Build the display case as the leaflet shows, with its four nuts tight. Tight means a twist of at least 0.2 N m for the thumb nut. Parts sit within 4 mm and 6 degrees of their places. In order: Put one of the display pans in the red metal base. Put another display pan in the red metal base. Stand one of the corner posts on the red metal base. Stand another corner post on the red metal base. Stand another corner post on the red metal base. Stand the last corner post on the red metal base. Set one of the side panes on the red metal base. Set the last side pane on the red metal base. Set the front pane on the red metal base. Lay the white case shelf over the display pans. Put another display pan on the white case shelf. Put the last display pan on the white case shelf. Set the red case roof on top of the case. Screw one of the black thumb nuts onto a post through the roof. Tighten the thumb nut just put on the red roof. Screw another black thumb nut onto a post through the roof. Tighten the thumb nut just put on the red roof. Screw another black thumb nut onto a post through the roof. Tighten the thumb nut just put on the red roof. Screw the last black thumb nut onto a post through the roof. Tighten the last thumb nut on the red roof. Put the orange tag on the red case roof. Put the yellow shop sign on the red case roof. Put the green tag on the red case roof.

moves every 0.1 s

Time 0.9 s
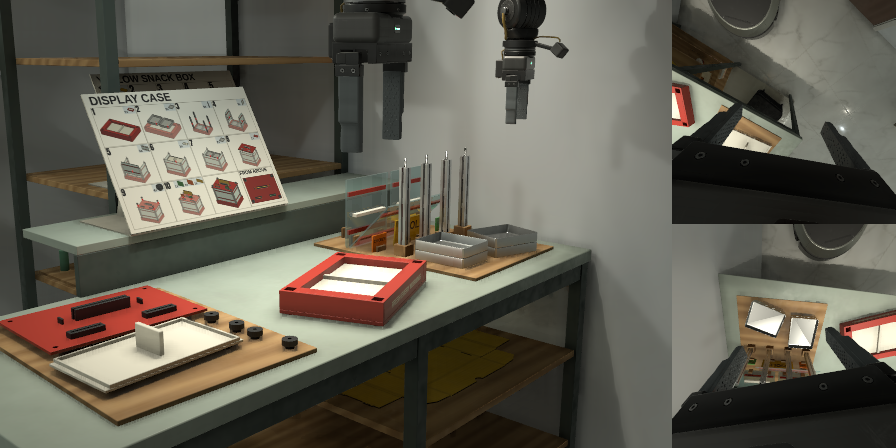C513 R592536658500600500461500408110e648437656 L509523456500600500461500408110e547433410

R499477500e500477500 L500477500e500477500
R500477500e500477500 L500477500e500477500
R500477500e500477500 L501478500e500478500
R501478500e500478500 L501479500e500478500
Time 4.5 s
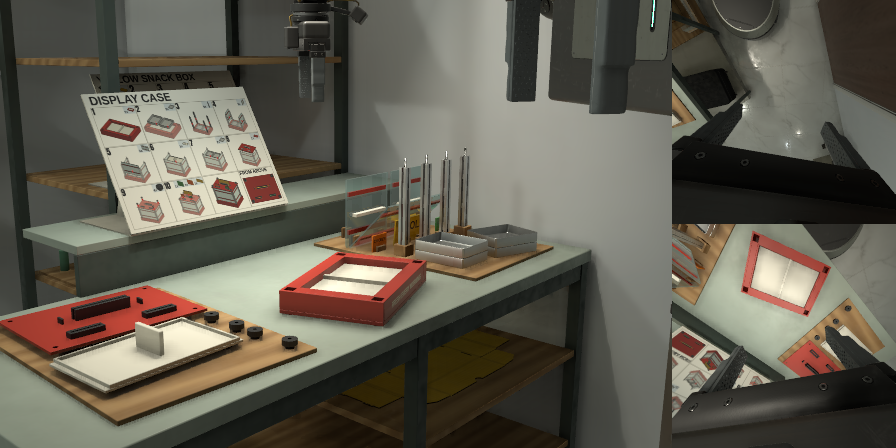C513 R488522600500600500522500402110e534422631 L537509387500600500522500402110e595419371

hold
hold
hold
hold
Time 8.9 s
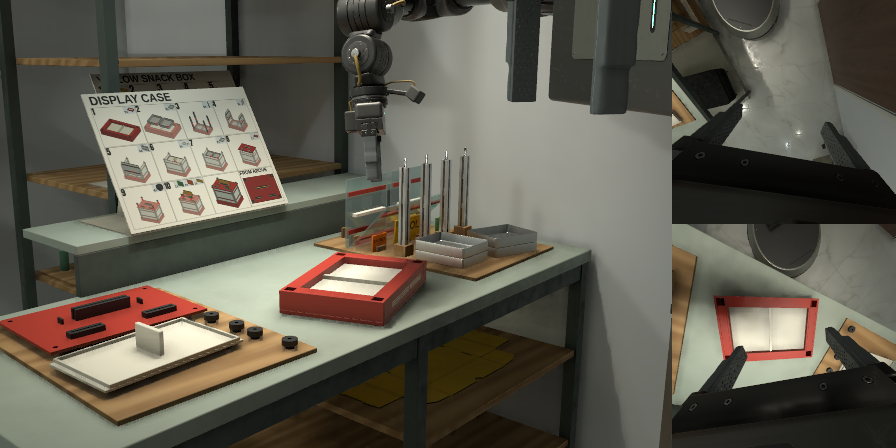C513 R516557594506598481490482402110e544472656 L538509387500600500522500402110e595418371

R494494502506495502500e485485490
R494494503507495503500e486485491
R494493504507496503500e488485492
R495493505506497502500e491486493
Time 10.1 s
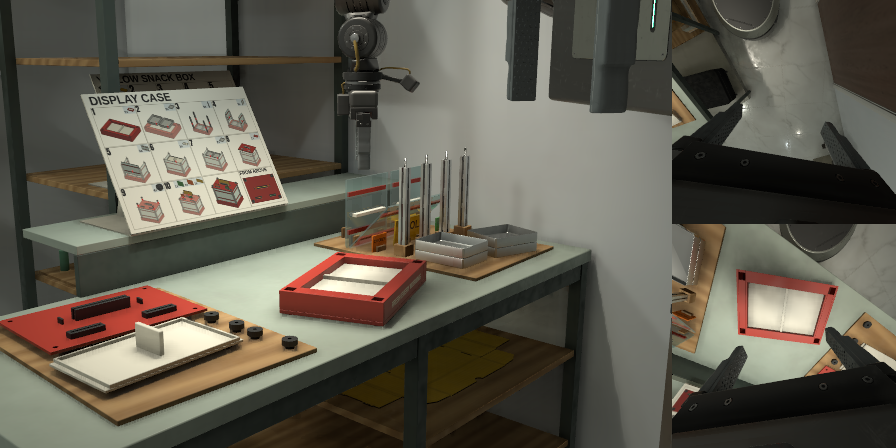C513 R511550599500600500501500400110e536459650 L538509387500600500522500402110e595418372

hold
hold
hold
B501500496
R500500500 B505500485
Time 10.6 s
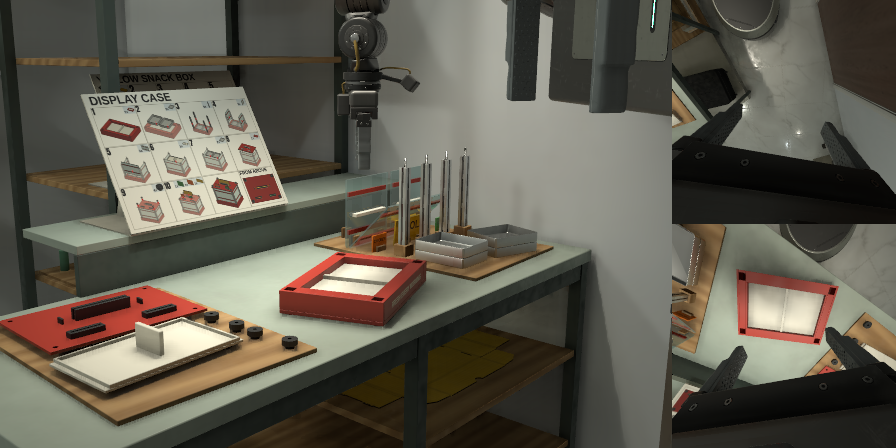C513 R511550599500600500501500400110e536459650 L537509387500600500521500402110e594418372

B509500471
R499501502 L497500502 B513500458
B516499447
B519499439
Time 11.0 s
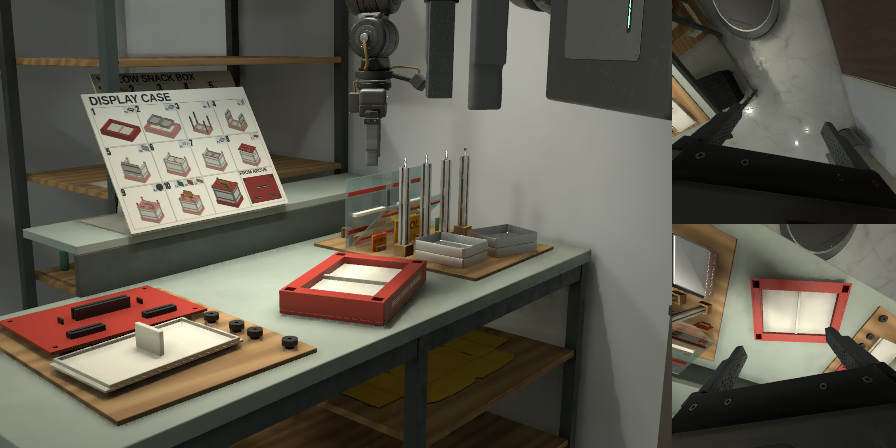C513 R517550611500600500489500401110e548459658 L517509397500600500510500400110e572418375

B521499432
R501500501 L500500501 B522499428
R501500501501501500500 B523498426
B523498426
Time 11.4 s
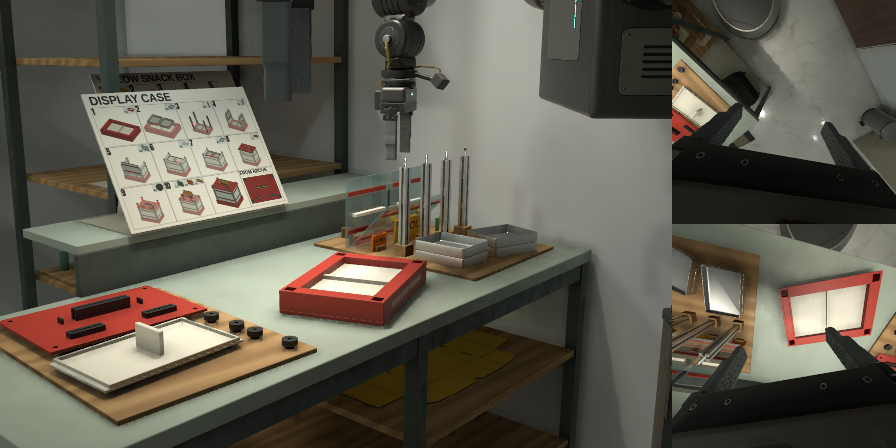C513 R531550630500600500467500405110e571459669 L485509421500600500488500401110e534418388

R500500500500500500500 B522498429
B520499436
B517499444
L502499498 B514499452
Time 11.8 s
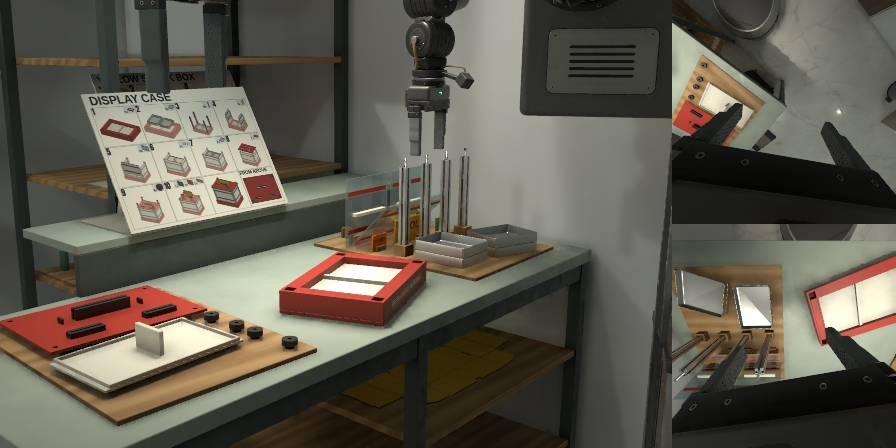C513 R547551645500600500449500414110e594459675 L461509449500600500469500405110e502418406

B510499465
B507500479
R500499498 L501500497 B503500492
R499499498 L501500497
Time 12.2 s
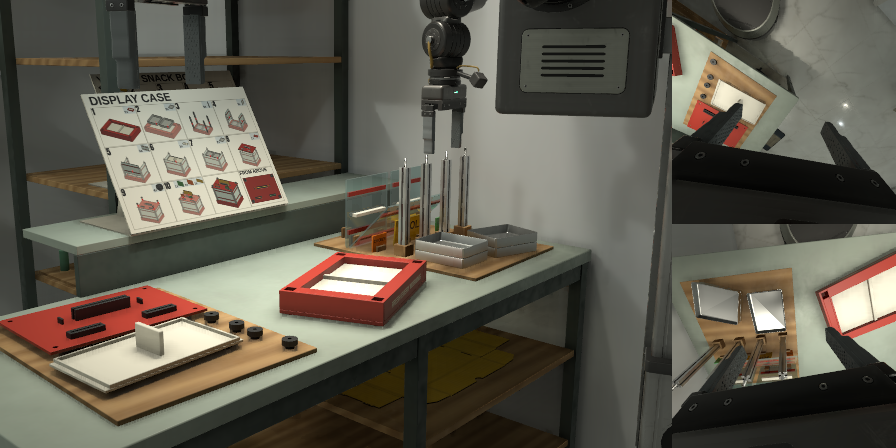C513 R553551649500600500443500418110e603459676 L454509460500600500462500407110e492418414

R499499498 L501500497
hold
hold
hold
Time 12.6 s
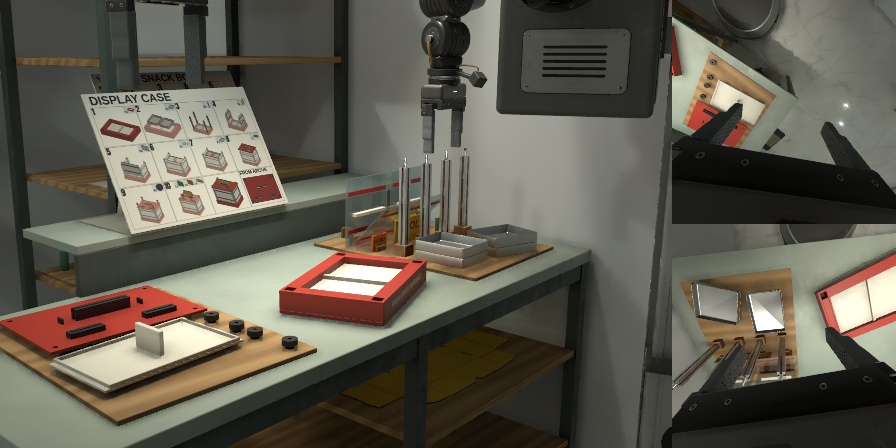C513 R553550648500600500443500418110e602459676 L454509459500600500462500407110e492418414

hold
hold
hold
R502509501500501500500
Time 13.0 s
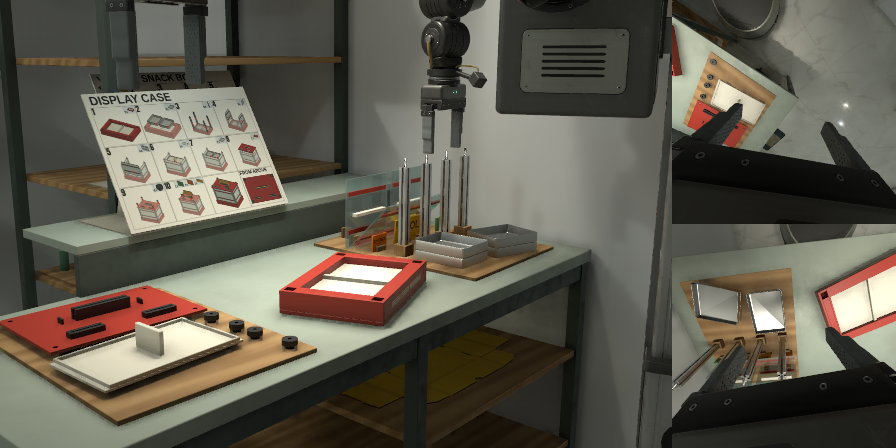C513 R553550648500600500443500418110e602459676 L454509459500600500462500407110e492418414

R504519505500502500500
R507532508500503500500e504521502
R508540511500504500500e508528503
R510546513500504500500e508531502
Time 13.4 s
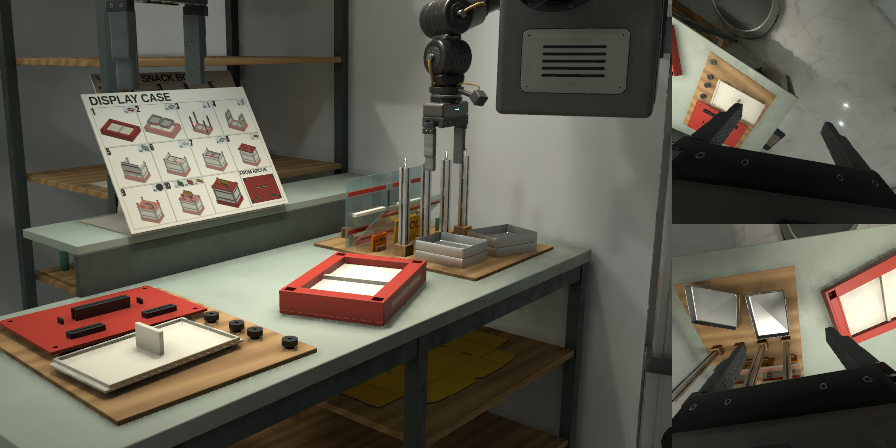C513 R555562651500600500440500420110e603466677 L454509459500600500462500407110e492418414

R510546514500504500500e509529501 Le500500500
R510545513500504501500
R510544512500504501500
R508542510501504501500e502521499
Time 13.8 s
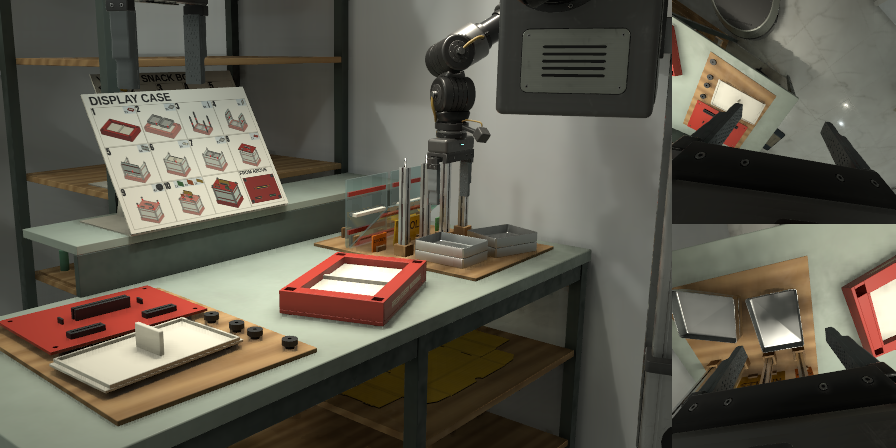C513 R559580656500600499436500423110e606476677 L454509459500600500462500407110e492418414

R507540509501503500500
R504535506
R501529504500501501500
R500526502
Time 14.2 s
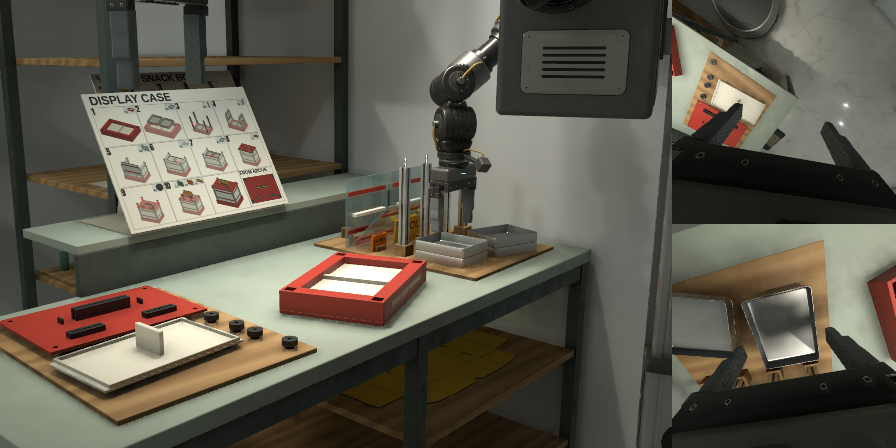C513 R561594659500600500434500425110e603483676 L454509459500600500462500407110e492418414

R500523501
R500518500500500500500
R500512500
R500506500
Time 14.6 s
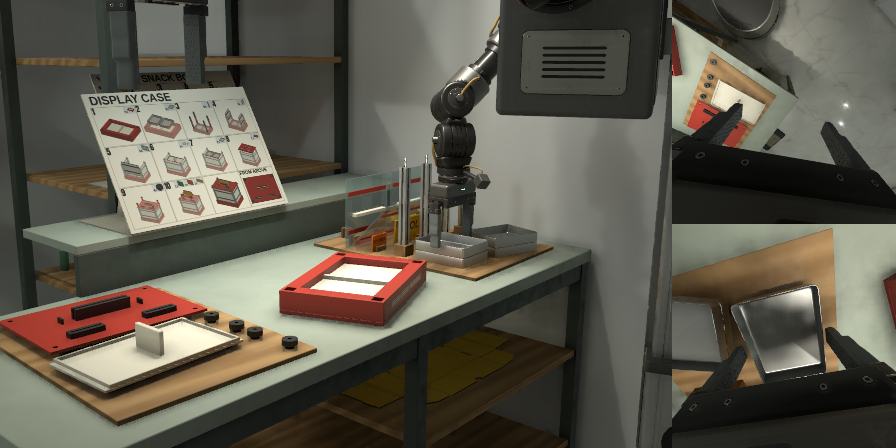C513 R561602659500600500434500425110e600487676 L454509459500600500462500407110e492418414

hold
hold
hold
R500500500500500500494
hold
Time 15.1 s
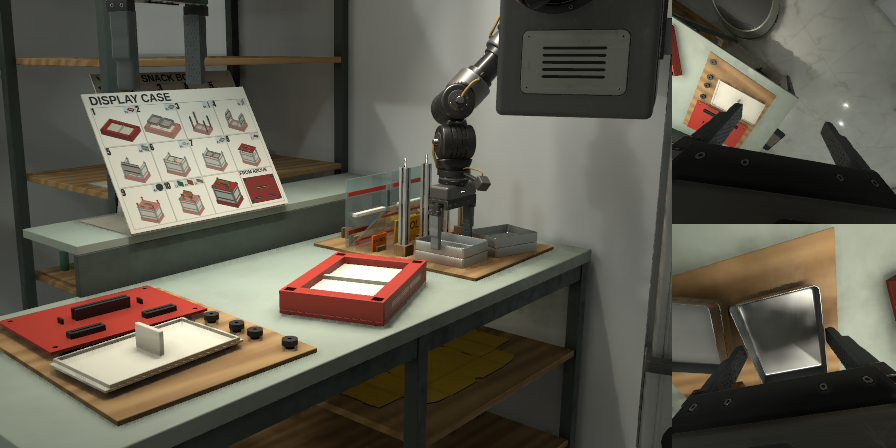C513 R561602659500600500434500425110e600488676 L454509459500600500462500407110e492418414

hold
R500500500500500500494
hold
R501500500500500500494
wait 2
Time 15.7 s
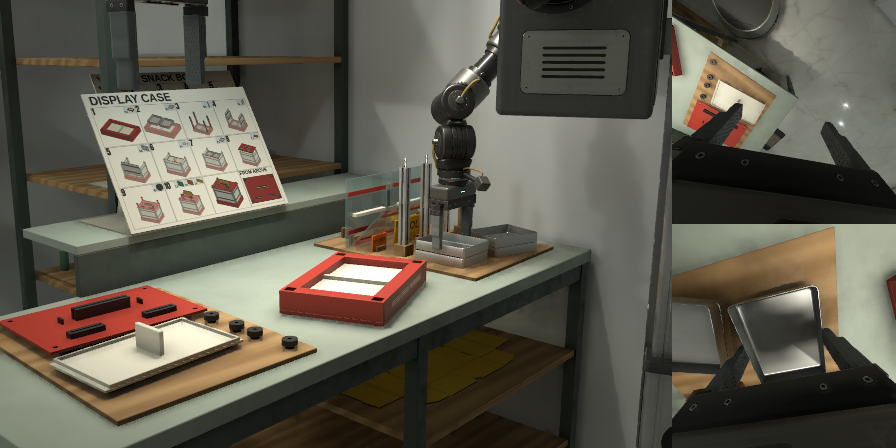C513 R561603659500600500434500425100e600488676 L454509459500600500462500407110e492418414

R500500500
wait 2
R499494499
R499487499
R499478499
R499473498
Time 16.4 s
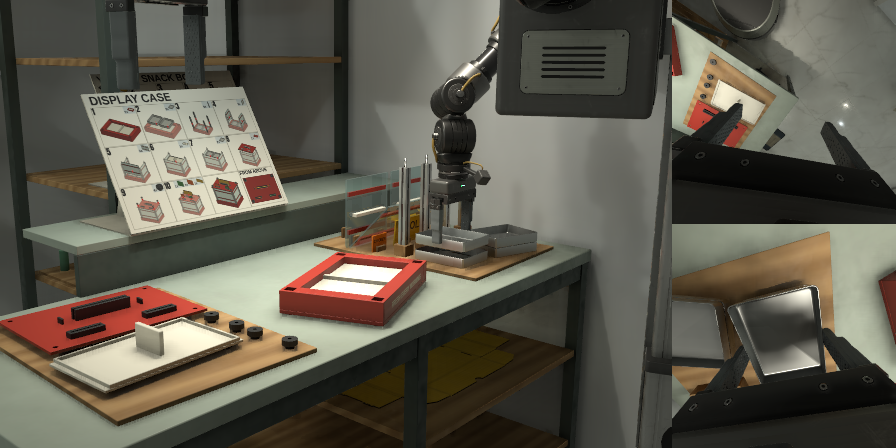C513 R561598659500600500434500425100e602486676 L454509459500600500462500407110e492418414

R493470491500499500500
R487472483500498500500e491488501
R479482473500496500500e473494499
R473492466500495499500
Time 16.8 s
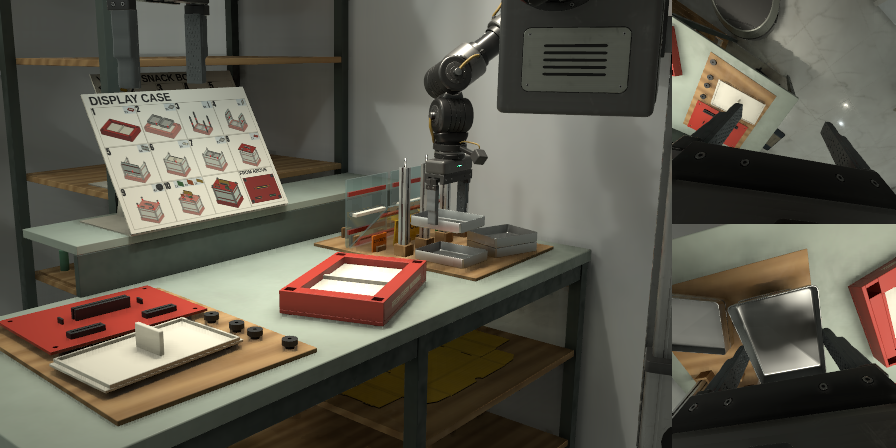C513 R556588653499600500435500424100e600481676 L454509459500600500462500407110e492418414

R470499462500494499500
R469501461500494500500
R470501460500495500500
R470499459500495500500e448505487
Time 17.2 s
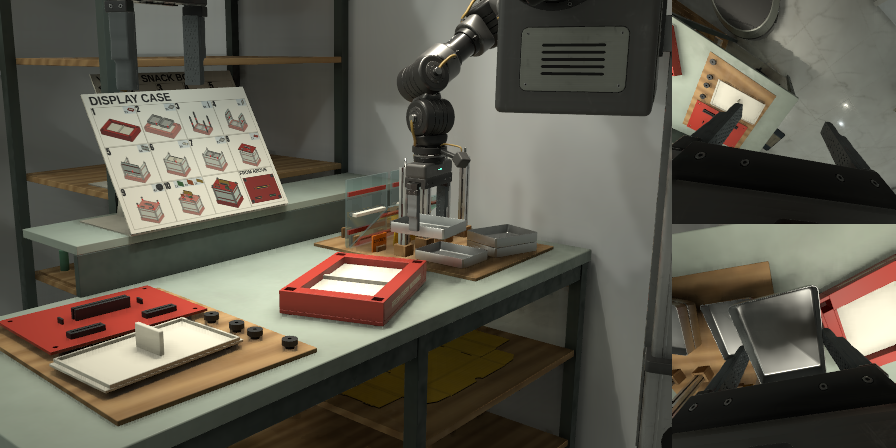C513 R544588638500600500442500419100e581485673 L454509459500600500462500407110e492418414

R471498460499494500500e448502483
R470498460499494500500
R470499461500495500500
R470501460500495500500
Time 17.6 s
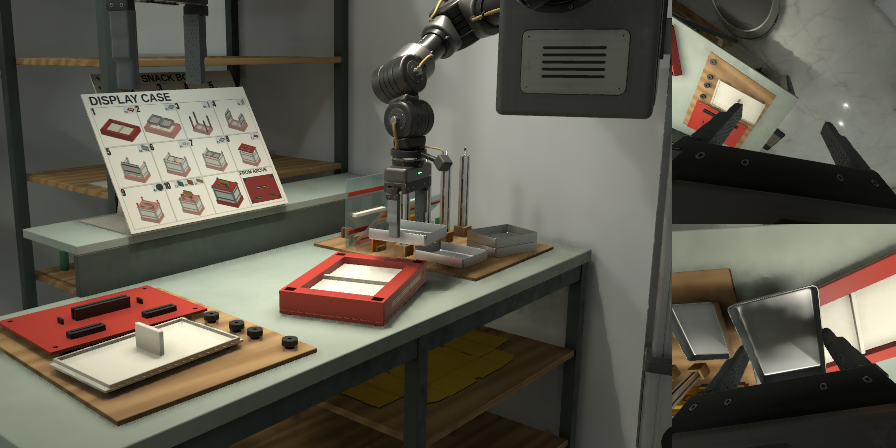C513 R532587622500600500448500415100e560486666 L454509459500600500462500407110e492418414

R470501461500494501500e461516474
R469500462500494501500e471529474
R468500462500495500500e476538472
R468499460500495500500e474535468
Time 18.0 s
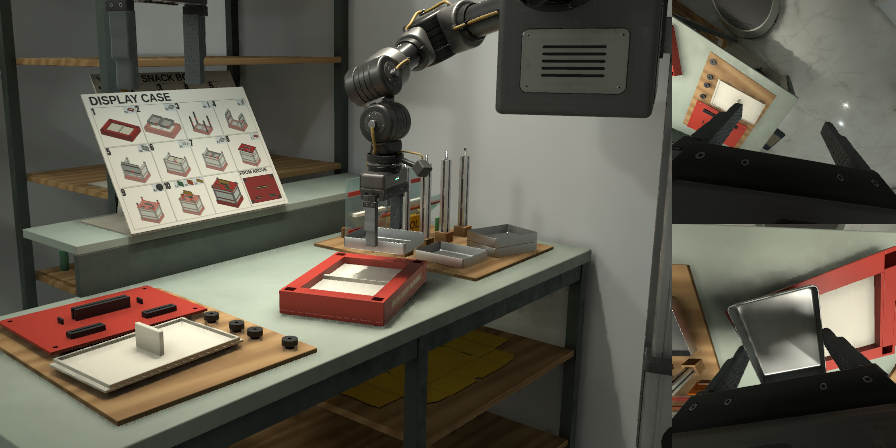C513 R520587607500600500455500411100e547496656 L454509459500600500462500407110e492418414

R469500459500495500500e469524465
R469500458500494501500e465510463
R471503462500495500500e464496464
R474507468500495500500e468489467
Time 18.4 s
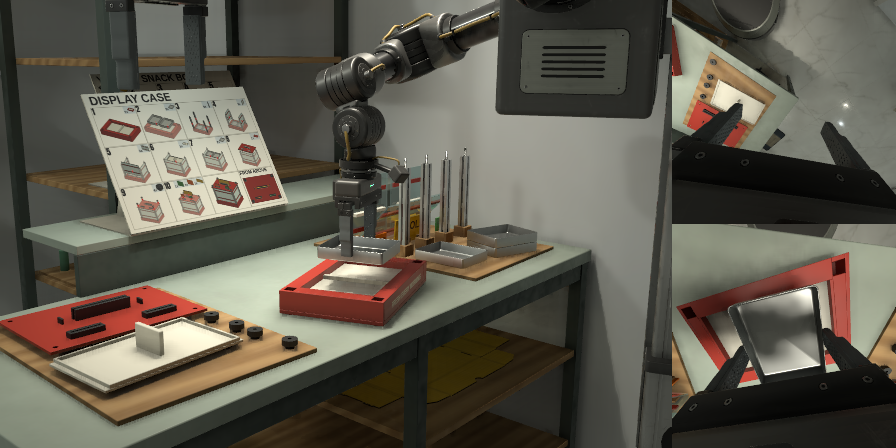C513 R508588591500600500461500408100e534501642 L454509459500600500462500407110e492418414

R482514480e480496476
R492519492e493506487
R499519500
R501515502
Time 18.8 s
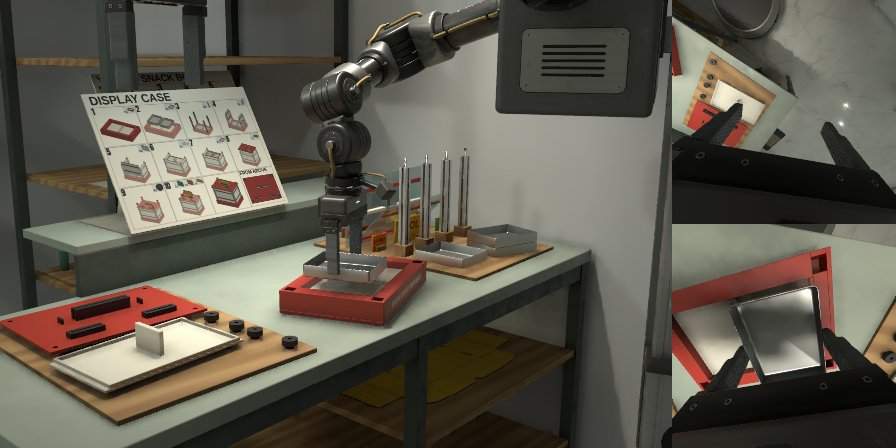C513 R503595586501600500464500407100e529502635 L454509459500600500462500407110e492418414

R501508501500500501500
hold
hold
hold
